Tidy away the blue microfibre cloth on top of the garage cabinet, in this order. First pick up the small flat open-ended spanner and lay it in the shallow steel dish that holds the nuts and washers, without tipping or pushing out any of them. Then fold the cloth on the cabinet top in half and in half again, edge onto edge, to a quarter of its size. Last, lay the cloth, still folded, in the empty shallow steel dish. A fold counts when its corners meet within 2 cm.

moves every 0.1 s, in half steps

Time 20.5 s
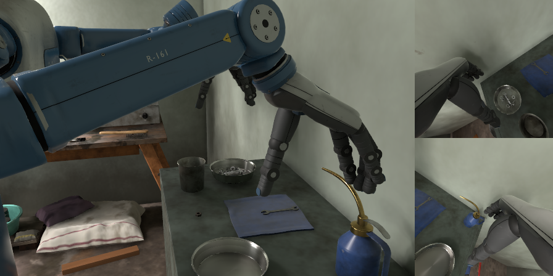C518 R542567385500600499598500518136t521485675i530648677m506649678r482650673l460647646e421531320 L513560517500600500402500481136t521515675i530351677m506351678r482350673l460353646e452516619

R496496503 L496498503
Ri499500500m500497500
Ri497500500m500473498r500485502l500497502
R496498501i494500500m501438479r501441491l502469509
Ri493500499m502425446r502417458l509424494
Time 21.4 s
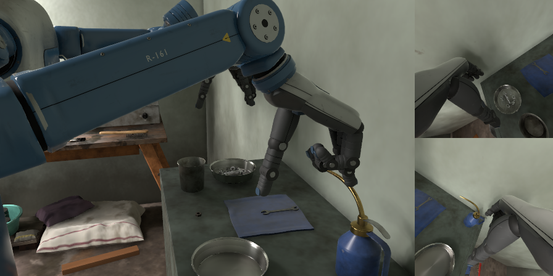C518 R542567385500600499598500518097t521484675i522643678m509562612r485557596l469554593e421531320 L513560517500600501402500481136t521515675i530351677m506351678r482350673l460353646e452516619

Ri500501500m500500494r501500498l501502492
R497498507500496500500t500503501i500498500r500501498l501501495
R497502515500492498500t500507501i500494500
R495506525500486498500t500510501i500491500
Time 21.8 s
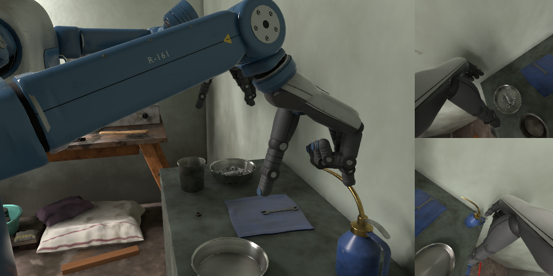C518 R542567386500600499598500521092t522488676i522640678m509562606r486557594l470555585e421532320 L513560517500600501402500481136t521515675i530351677m506351678r482350673l460353646e452516619

R495510536500480498500t500510501i500491500
R495512546498474498500t500510500i500491500
R492518554498470498500t500510500i500490500
R491520561500466498500t500511500i500490500
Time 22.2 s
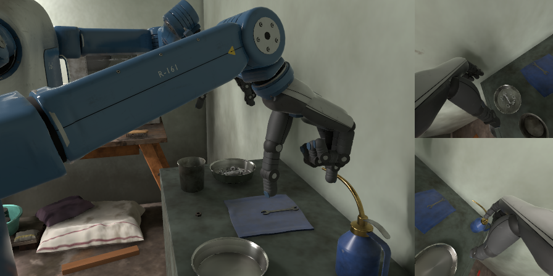C518 R541571395502600498592499539071t522502677i522627678m509562606r486557594l470555585e424537322 L513560517500600501402500481136t521515675i530351677m506351678r482350673l460353646e452516619

R490522565500462498500t500510500i500490500
R493520569500460498500t500511500i500490500
R493522569499460496500t500510500i500489494
R491524569500460498500t500509498i500489487
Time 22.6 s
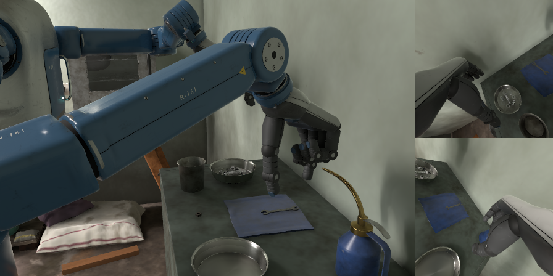C518 R540576409504600497577499564051t522515677i522612677m509562606r486557594l470555585e430545327 L513560517500600501402500481136t521515675i530351677m506351678r482350673l460353646e452516619

R493522569500462498500t500509493i501491482
R493522567500462498500t500510486i501492485
R492522565502460498500t500508485i501492492
R493522560502460498500t500503491i502491497
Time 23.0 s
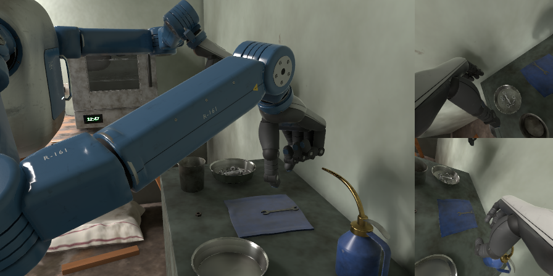C518 R539581423506600498555498583031t522528663i523599657m509562606r486557594l470555585e438553334 L513560517500600501402500481136t521515675i530351677m506351678r482350673l460353646e452516619

R495524558500462498500t501504491i501490499
R496524554499462496500t501506494i501489500
R498524551500462498500t502509496i500495500
R499524547500464498500t502510499i501496500
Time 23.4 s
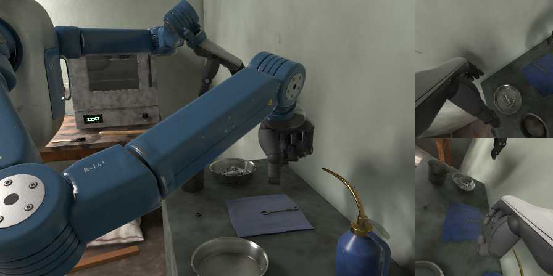C518 R538587434508600499529498596018t523535655i525588657m509562606r486557594l470555585e445559343 L513560517500600501402500481136t521515675i530351677m506351678r482350673l460353646e452516619

R498522543500468498500t501508500i500498500
R500528543498476498500t500508500
R501534547498482498500t500499499i500497499m500500499
R505542548500486498500t501505497i502491496m500500496r500500497l500501497
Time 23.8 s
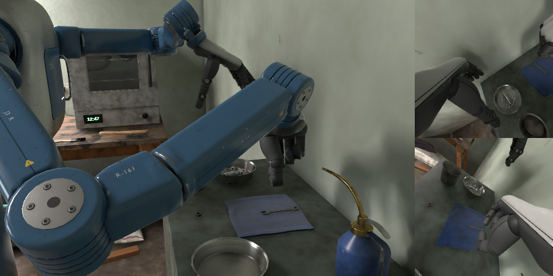C518 R539593442509600500511499599008t524544655i525587657m509562606r486557594l470555585e451564351 L513560517500600501402500481136t521515675i530351677m506351678r482350673l460353646e452516619

R508548543500486500500t501500500i500499500m500500501r500500501l501500500
R511552537500486498500t500504501m500500502r500500501
R514554530500484498500t500505499i500498499m500501500r500500499l501500500 L498498500
R513552526500484498500t499502500i499502500m500501500r500500501l500500501
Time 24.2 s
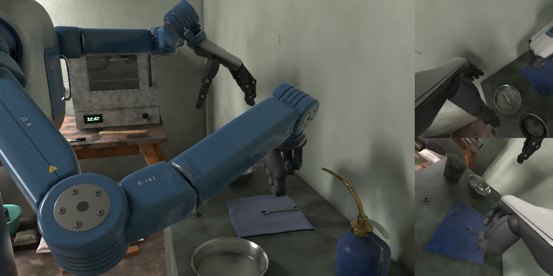C518 R542606451509600500498500600004t525548654i526584656m509562605r486557593l470556584e455569359 L513560517500600501402500481136t521515675i530351677m506351678r482350673l460353646e453516619

R513548524500486498500m500500501r500500501l500500501
R510540520500490498500r500500501l500500501
R507528515500492498500t500499501i500501501
R503514507
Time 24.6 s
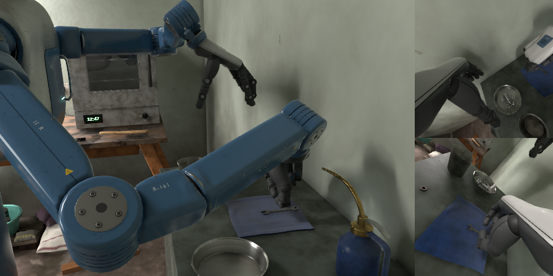C518 R545615455510600501489500599005t524548654i525586656m509562606r486557594l470556585e458573365 L513560517500600501402500481136t521515675i530351677m506351678r482350673l460353646e453516618

R499504504500498498500
hold
hold
hold
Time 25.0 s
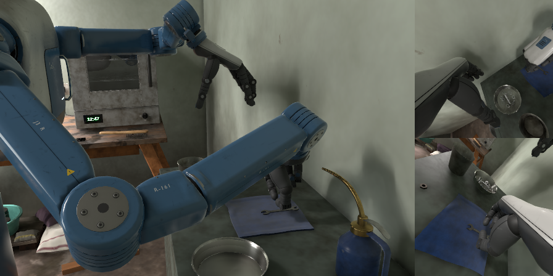C518 R545616456510599501488500599005t524547655i525586657m509562606r486557594l470556585e458573365 L513560517500600501402500481136t521515675i530351677m506351678r482350673l460353646e453516618

hold
hold
R496494503
hold
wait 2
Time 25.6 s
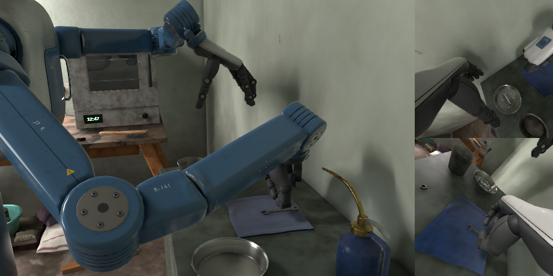C518 R545615456510599501488500599005t524547655i525586657m509562606r486557594l470556585e458573365 L513560517500600501402500481136t521515675i530351677m506351678r482350673l460353646e453516618

R504506497
R507516495
R505518495
R502516498
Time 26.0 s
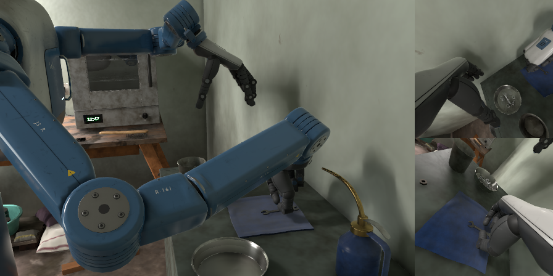C518 R546619455510599501488500599005t524547655i525586657m509562606r486557594l470556585e458574366 L513560517500600501402500481136t521515675i530351677m506351678r482350673l460353646e453516618

R498512500
R496512503
hold
hold
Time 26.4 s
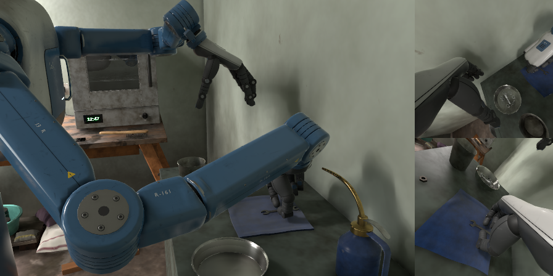C518 R546621455510599501488500599005t524547655i525586657m509562606r486557594l470556585e457575366 L513560517500600501402500481136t521515675i530351677m506351678r482350673l460353646e453516618

R498498500
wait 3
R496500501
R498502500
R498502500
hold
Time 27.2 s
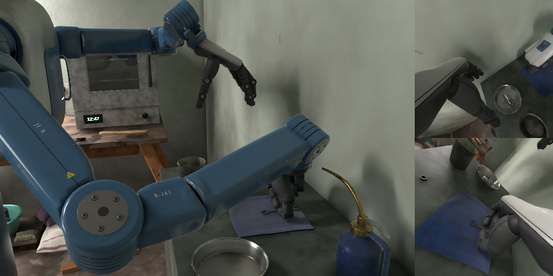C518 R546622455510599501488500599005t524547655i525586657m509562606r486557594l470556585e457575366 L513560517500600501402500481136t521515675i530351677m506351678r482350673l460353646e453516618

hold
R498502502
R498506502
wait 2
R496498501t500502500i499499500
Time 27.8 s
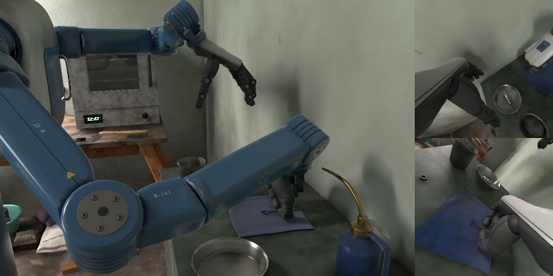C518 R546622455510599501488500599005t524547654i526585656m509562606r486557594l470556585e457575366 L513560517500600501402500481136t521515675i530351677m506351678r482350673l460353646e453516618

R496494501t500505500i500496500
R498494500
Rt500504500i500496500
Rt500503500i500496500
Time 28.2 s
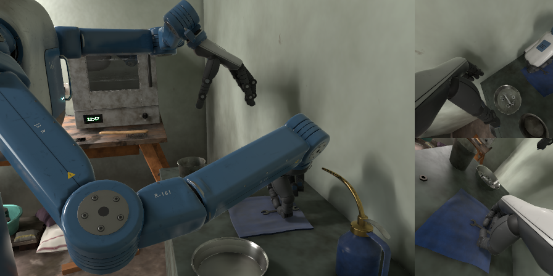C518 R546622455510599501488500599000t524553654i526582656m509562606r486557594l470556585e457575366 L513560517500600501402500481136t521515675i530351677m506351678r482350673l460353646e453516618

Rt500503500i501495500
Rt500503500i501495500
Rt500504500i501495500
Rt500500499i500499500
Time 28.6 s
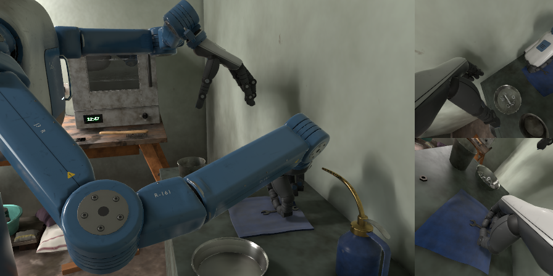C518 R546622455510599501488500599000t524555655i526578658m509562606r486557594l470556585e457575366 L513560517500600501402500481136t521515675i530351677m506351678r482350673l460353646e453516618

R496496501t500503498i500496498m500500498r500500498l500500498
R498488500t501505497i501494497m500499495r500500496l501500496
R498478500r500500496l501501496
R498470502m500500495r500500496l501501496
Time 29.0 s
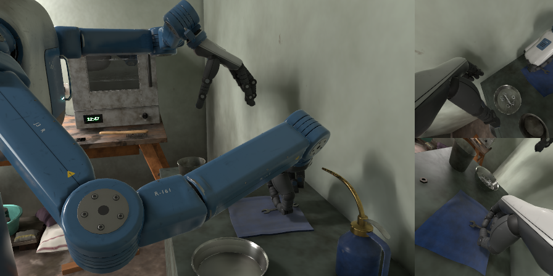C518 R546620455510599501488500599000t524554655i527578657m509561601r486557590l470556582e457574366 L513560517500600501402500481136t521515675i530351677m506351678r482350673l460353646e453516618

R496470503m500500495r500500496l501501496
R496472503r500501496
R498474502m500500496r500501496l500501497
R498482502m500500496r500501496l500501497
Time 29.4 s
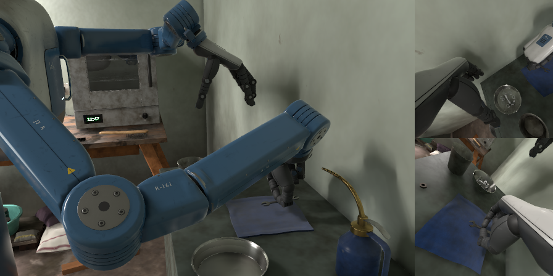C518 R546614455511599501488500599000t524554655i527578657m509561595r486558585l470558577e458573365 L513560517500600501402500481136t521515675i530351677m506351678r482350673l460353646e453516618

hold
Rm500501496r499501496l500501497
hold
R497496505 L494496503
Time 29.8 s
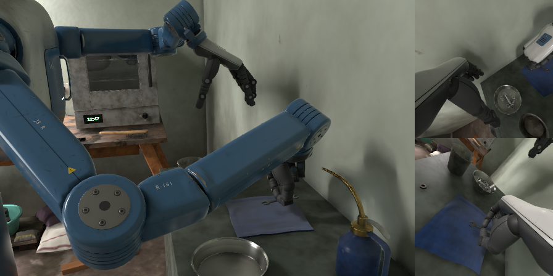C518 R546614455510599501488500599000t524554655i527578657m509562591r486558581l469559573e458572365 L513560517500600501402500481136t521515675i530351677m506351678r482350673l460353646e453516618

R491484516500506500500m500502498r500502499l500501499 L487494515
R482470534500514502500 L479490529
R473458552500520502500 L471488540
R467456563500522502500r499502499 L466486545
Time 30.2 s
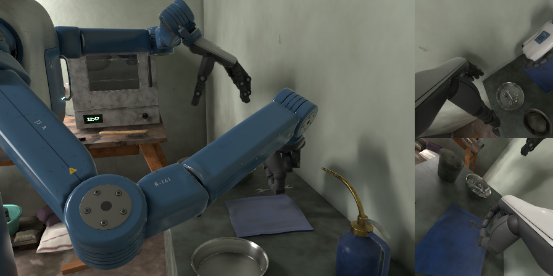C518 R543609461509600501497500600000t524554655i527578657m509564589r486560580l469560573e459572366 L509558521500600501402500481136t521515675i530351677m506351678r482350673l460353646e449516623

R465464572500528502500e509504515 L462486548
R462476577503534504500 L461484550
R458488586503538504500 L461484552e460494546
R453494595503540504500 L461484552e458490545
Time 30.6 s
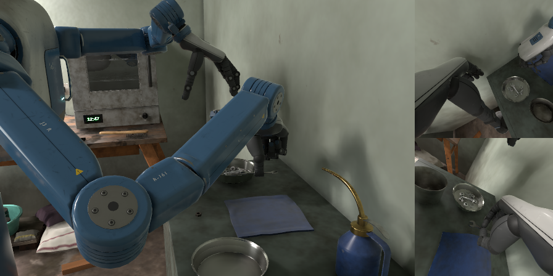C518 R534604479506600499526499597000t524554655i527578657m509564589r485561579l469560572e460575369 L500555533501600500402501481136t521515675i530351677m506351678r482350673l460353646e441515633

R450498601503542506500 L461484550e459492541
R452496599503542504500e507520535 L464484546e459494539
R453502593501538504500e513544569 L469490539
R461498585500534502500 L477488531
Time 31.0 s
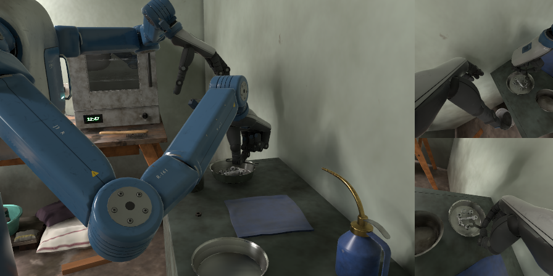C518 R524604500502600500553500585000t524554655i527578657m509564589r485561579l469560572e461581380 L493553542500600500402500481136t521516675i530351677m506351678r482350673l460353646e432514642

R467510570501528504500 L485494517
R475514552500522502500 L495494505
R479524537500516500500
R481524528500512500500
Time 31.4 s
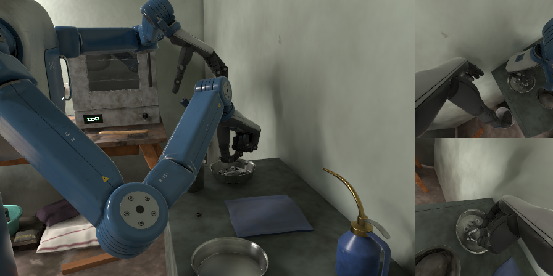C518 R519608510500600500566500575000t524554655i527578657m509564589r485561579l469560572e461588392 L492552544500600500402500481136t521515675i530351677m506351678r482350673l460353646e430514644

R489512514
R495502505
hold
hold
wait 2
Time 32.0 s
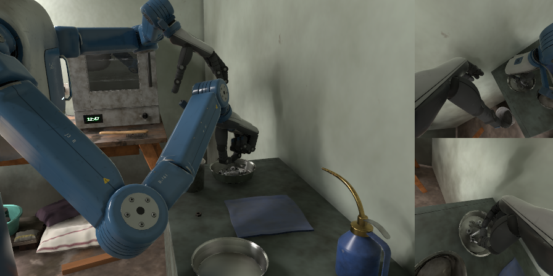C518 R519609512500600500567500574000t524554655i527578657m509564589r485561579l469560572e461590394 L492552544500600500402500481136t521515675i530351677m506351678r482350673l460353646e430514643

R499498496
R499500494 L495496497
hold
hold
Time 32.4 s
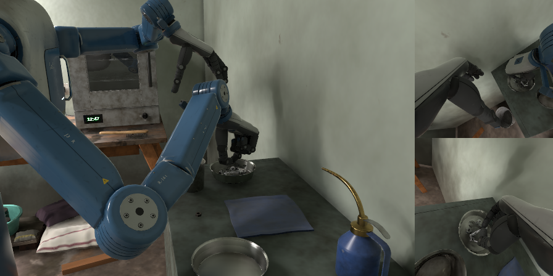C518 R519609511500600500567500574000t524554655i527578657m509564589r485561579l469560572e460590393 L492552544500600500402500481136t521515675i530351677m506351678r482350673l460353646e430513643

hold
R501508496
R503518493
R503522493
R501516496
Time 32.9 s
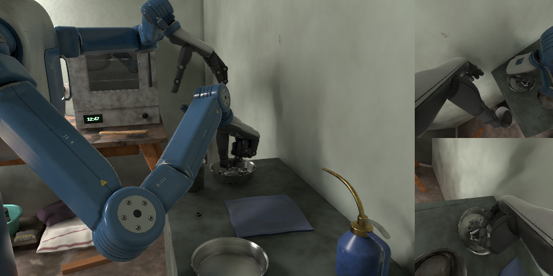C518 R519612510500600500567500574000t524554655i527578657m509564589r485561579l469560572e459591392 L492552544500600500402500481136t521515675i530351677m506351678r482350673l460353646e430513643

R500514498
R498512498 L498498498
hold
hold
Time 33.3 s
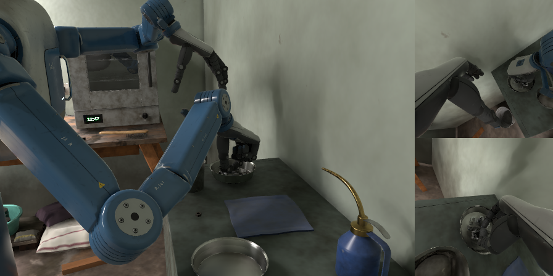C518 R520615510500600500567500574000t524554655i527578657m509564589r485561579l469560572e458591392 L492552544500600500402500481136t521515675i530351677m506351678r482350673l460353646e430513643

hold
R498498500
hold
R498498502
hold
